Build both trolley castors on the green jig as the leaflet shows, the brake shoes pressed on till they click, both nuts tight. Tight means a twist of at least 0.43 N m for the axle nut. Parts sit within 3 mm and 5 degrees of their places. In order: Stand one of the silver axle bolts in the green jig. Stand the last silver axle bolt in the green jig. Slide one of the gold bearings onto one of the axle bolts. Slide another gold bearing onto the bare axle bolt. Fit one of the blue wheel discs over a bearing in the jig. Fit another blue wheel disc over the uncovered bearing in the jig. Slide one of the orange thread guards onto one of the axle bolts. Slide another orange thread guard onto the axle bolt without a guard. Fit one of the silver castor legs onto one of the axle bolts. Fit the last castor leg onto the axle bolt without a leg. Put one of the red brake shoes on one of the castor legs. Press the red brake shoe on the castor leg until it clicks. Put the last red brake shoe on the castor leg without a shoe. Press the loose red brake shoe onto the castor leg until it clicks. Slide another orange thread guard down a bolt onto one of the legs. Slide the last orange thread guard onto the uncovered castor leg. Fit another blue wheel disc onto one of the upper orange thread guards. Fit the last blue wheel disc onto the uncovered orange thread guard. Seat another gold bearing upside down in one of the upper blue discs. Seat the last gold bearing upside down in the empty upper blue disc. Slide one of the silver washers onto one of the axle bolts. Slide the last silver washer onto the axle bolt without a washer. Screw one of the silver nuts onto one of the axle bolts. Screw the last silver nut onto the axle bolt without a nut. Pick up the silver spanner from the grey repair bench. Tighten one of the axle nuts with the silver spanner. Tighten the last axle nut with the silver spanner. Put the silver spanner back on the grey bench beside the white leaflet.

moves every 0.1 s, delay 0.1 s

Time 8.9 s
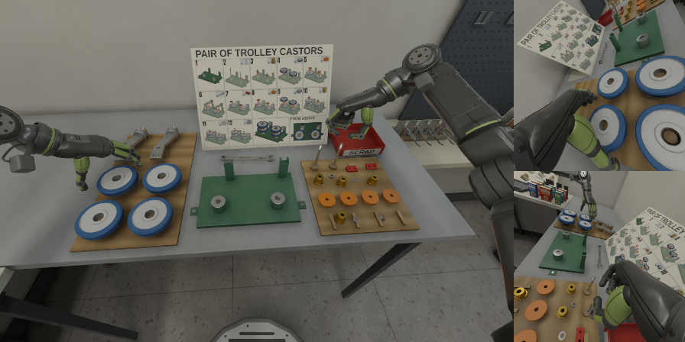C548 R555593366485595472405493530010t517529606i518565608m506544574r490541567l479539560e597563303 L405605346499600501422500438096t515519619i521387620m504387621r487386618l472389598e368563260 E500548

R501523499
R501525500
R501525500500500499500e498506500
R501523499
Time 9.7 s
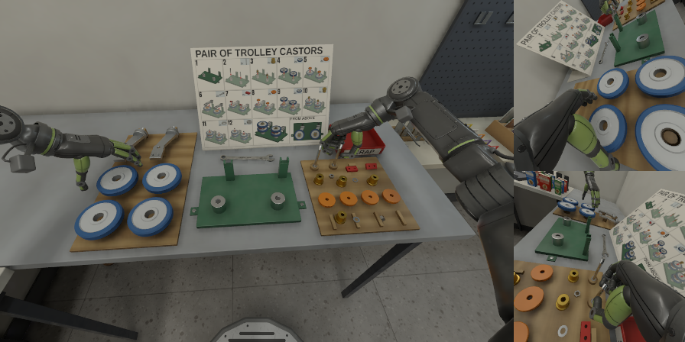C548 R556612366485595472405494530010t517529606i518565608m506544574r490541567l479539560e596570302 L405605346499600501422500438096t515519619i521387620m504387621r487386618l472389598e368563260 E500548

hold
Rt500505500i500495500
hold
Ri500495500
Ri501495500
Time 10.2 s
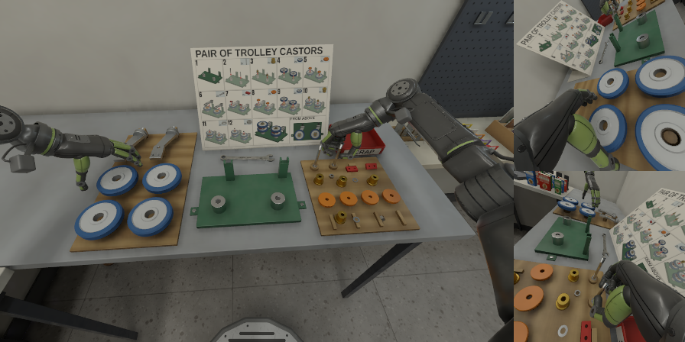C548 R556612366485595472405494530005t517533606i518562608m506544574r490541567l479539560e596570302 L405605346499600501422500438096t515519619i521387620m504387621r487386618l472389598e368563260 E500548

Rt500501500i501495500
Rt500502500i501494500
Rt500503500i500494499
Rt500499500i500497499
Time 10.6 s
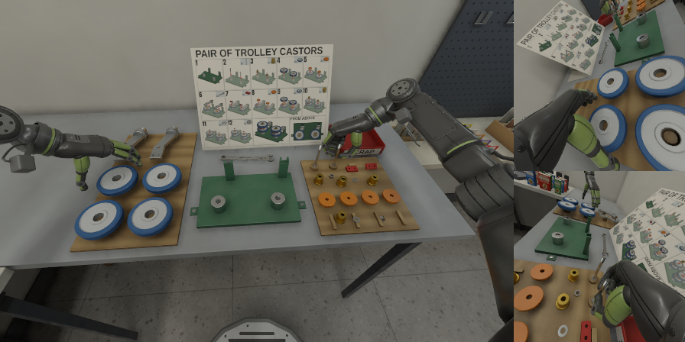C548 R556612366485595472405494530000t517535606i519556609m506544574r490541567l479539560e596570302 L405605346499600501422500438096t515519619i521387620m504387621r487386618l472389598e368563260 E500548

Rt500501498i500498498m500500499r500500499l500500499
Rt501503497i501497497m500500497r500500497l500500497
Rm500500497
Rt501504499i501496499m500500497r500500497l501500497
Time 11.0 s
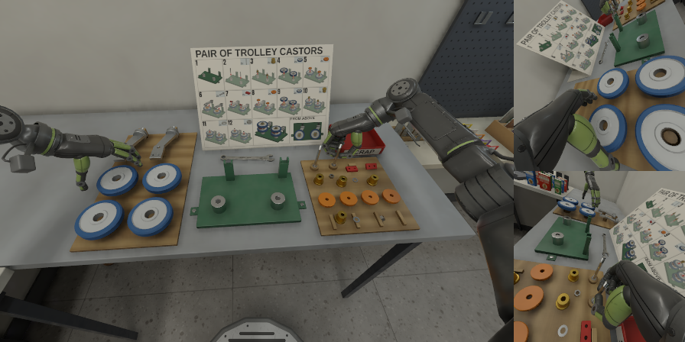C548 R556612366485595472405494530000t517535606i519554607m506544573r490541565l479539559e596570302 L405605346499600501422500438096t515519619i521387620m504387621r487386618l472389598e368563260 E500548

Rm500500497r500500497
Rt500504499m500500497r500500497l501501498
Rm500500497r500500497l500500498
R501497499
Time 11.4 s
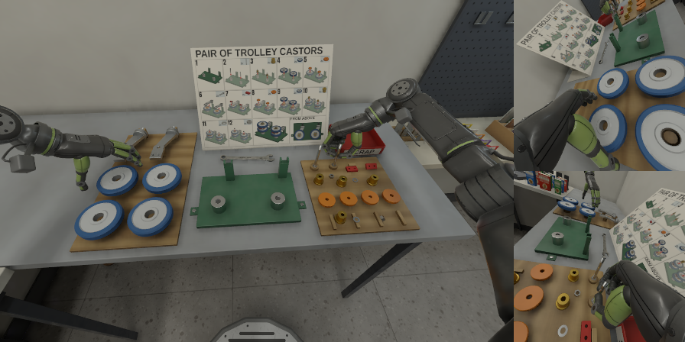C548 R556612366485595472405494530000t518535606i519554608m506544569r490540561l479540555e596570302 L405605346499600501422500438096t515519619i521387620m504387621r487386618l472389598e368563260 E500548

R501491499m500500497r500501498l500501498
R500482498
R498469497
R493458495m500501499r499501498l500501499
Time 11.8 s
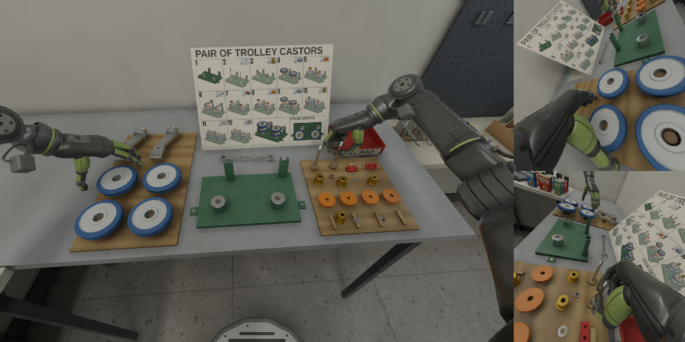C548 R556608366485595472405494530000t517535606i519554608m506544565r490541559l479541553e596569302 L405605346499600501422500438096t515519619i521387620m504387621r487386618l472389598e368563260 E500548

R480453490
R467458484
R456472478e502495500
R449486475e500500500
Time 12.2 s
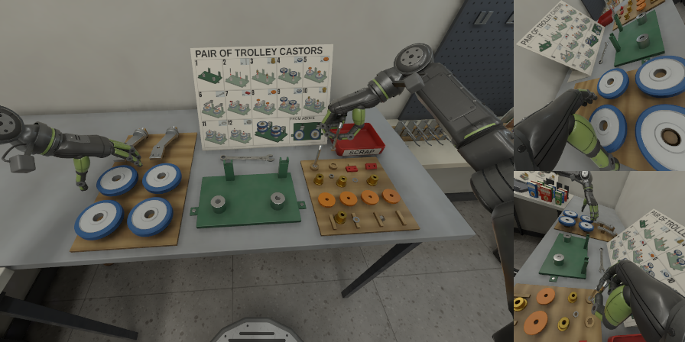C548 R547590362486595472405494530000t517535606i519554608m506545564r490542557l478542552e598563302 L405605346499600501422500438096t515519619i521387620m504387621r487386618l472389598e368563260 E500548

R446498474
R445505475
R445508475
R445508474
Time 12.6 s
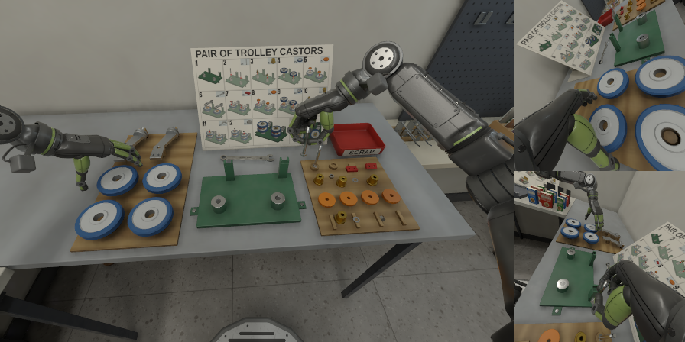C548 R524588352486595472405494530000t517535606i519554608m506545564r490542557l478542552e596565303 L405605346499600501422500438096t515519619i521387620m504387621r487386618l472389598e368563260 E500548

R446508474e482506509
R446508474e479505510
R446508474e475505511
R447509474e470505512
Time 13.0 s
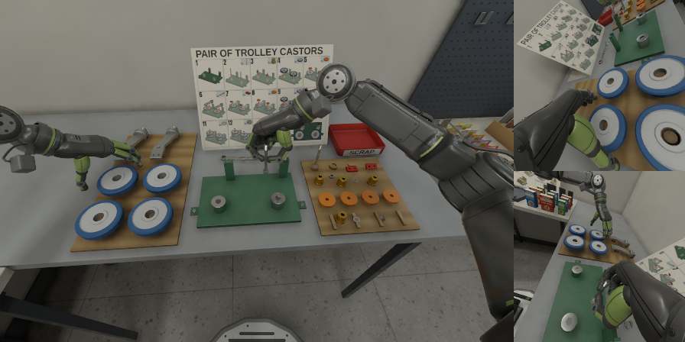C548 R500592341485595472405494529000t517535606i519554608m506545564r490542557l478542552e589568307 L405605346499600501422500438096t515519619i521387620m504387621r487386618l472389598e368563260 E500548

R449510476e471505510
R454512478
R470514485
R486515492
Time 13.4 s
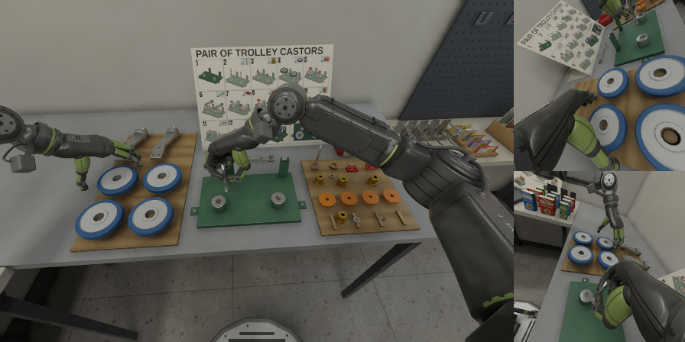C548 R478597331485595472405494529000t517535606i519554608m506545564r490542557l478542552e576570312 L406605346499600501422500438096t515519619i521387620m504387621r487386618l472389598e369563260 E500548

R497511497
R501505499
R501502499
R501501499
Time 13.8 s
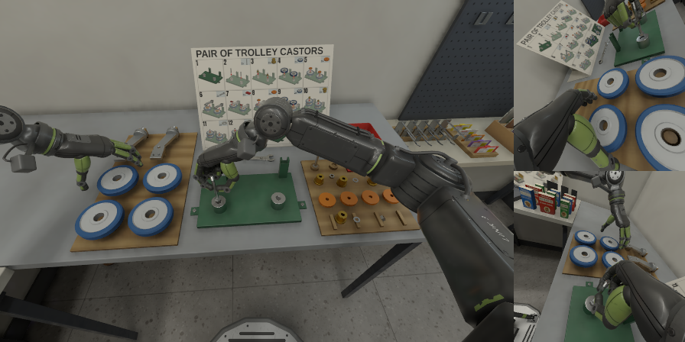C548 R474602329485595472405494529000t517535606i519554608m506545564r490542557l478542552e573573311 L406605346499600501422500438096t515519619i521387620m504387621r487386618l472389598e369563260 E500548

hold
hold
R501499499
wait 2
R501500499
R502502500
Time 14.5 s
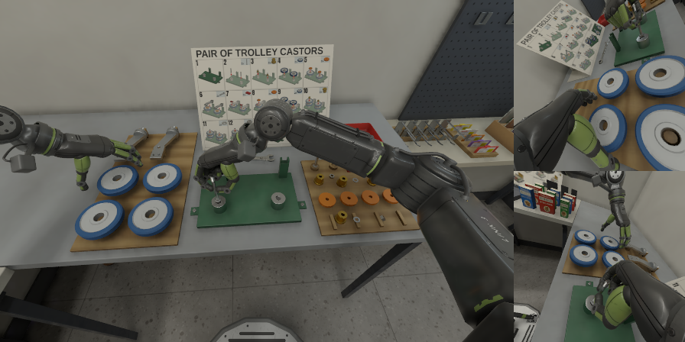C548 R474602329485595472405494529000t517535606i519554608m506545564r490542557l478542552e574574311 L406605346499600501422500438096t515519619i521387620m504387621r487386618l472389598e369563260 E500548

R502504500
R502504499
R501503499
R501503499
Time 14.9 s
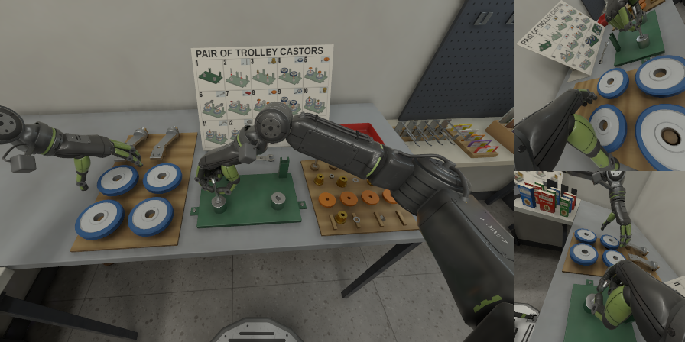C548 R474604329485595472405494529000t517535606i519554608m506545564r490542557l478542552e574575311 L406605346499600501422500438096t515519619i521387620m504387621r487386618l472389598e369563260 E500548

R501502499
hold
hold
Rt501503499i500497498
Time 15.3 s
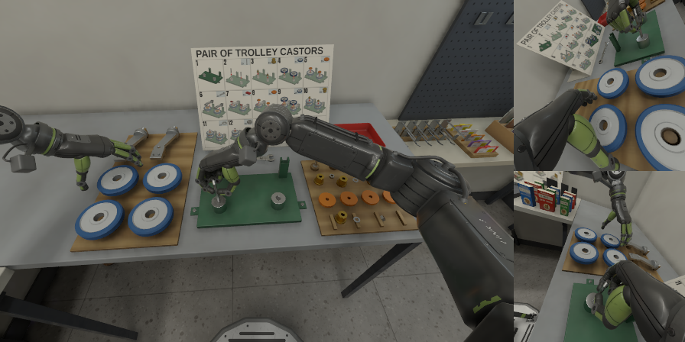C548 R474605329485595472405494529000t517535606i519554608m506545564r490542557l478542552e574575311 L406605346499600501422500438096t515519619i521387620m504387621r487386618l472389598e369563260 E500548

Rt500501500i500499500
Rt500499500i500501500
Rt500497500i500503500
Rt500495500i500505500
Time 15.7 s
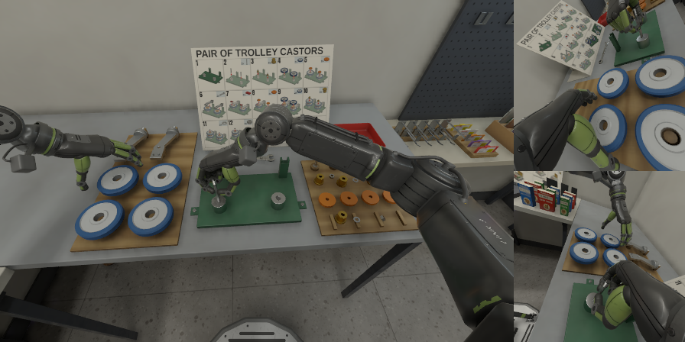C548 R474605329485595472405494529000t517535607i519554609m506545564r490542557l478542552e574575311 L406605346499600501422500438096t515519619i521387620m504387621r487386618l472389598e369563260 E500548

Rt500491501i499511499m500499504r500499504l500499502
Rt500497500i499509499m500500506l501497503
Ri499505500m500500506l500499503
R501498499i499501500m500500506r500500502l500500502
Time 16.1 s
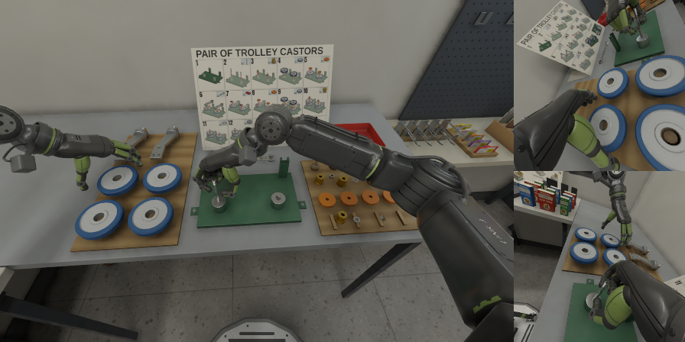C548 R474605329485595472405494529012t517527607i518564608m506544568r490541560l478540554e574575311 L406605346499600501422500438096t515519619i521387620m504387621r487386618l472389598e369563260 E500548

R501489499r500500502l500500502
R501478499r500500502
R501470498r500500502l500500502
R501467499r500500502
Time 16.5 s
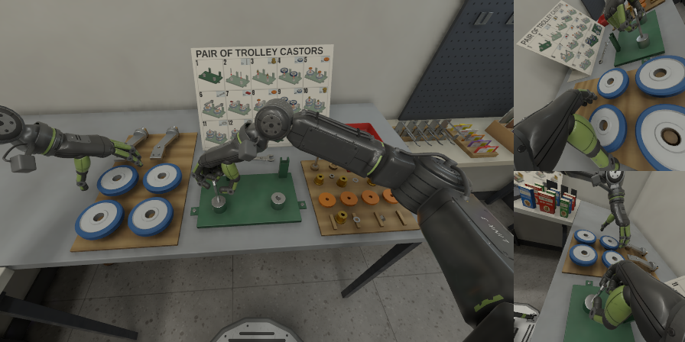C548 R474601330485595472405494529011t517529606i517565608m506544574r490541563l478540557e574573311 L406605346499600501422500438096t515519619i521387620m504387621r487386618l472389598e369563260 E500548

R503468500r500500502l500500502
R507469502l501500501
R523475511500499501500m500500501r500499501
R540480520500497500500l501499501
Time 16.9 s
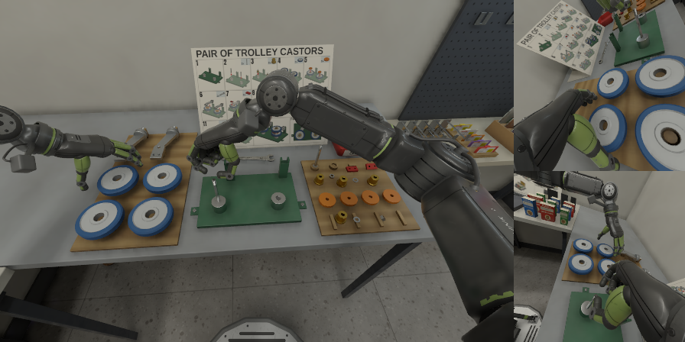C548 R475588330485595472405494529011t517529606i517565608m506544574r490541565l478540559e573566313 L406605346499600501422500438096t515519619i521387620m504387621r487386618l472389598e369563260 E500548

R551481525500496500500e524489494
R554480527500496500500
R555480528500496500500
R555481527500495500500
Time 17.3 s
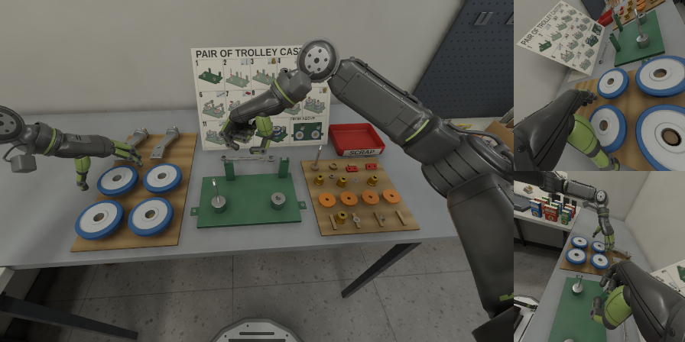C548 R495580341486595472403493525011t517529606i517565608m506544574r490540566l479539560e583562311 L406605346499600501422500438096t515519619i521387620m504387621r487386618l472389598e369563260 E500548

R555483527500495500500
R556488528500496499500
R556500528500496499500
R553514527500496499500
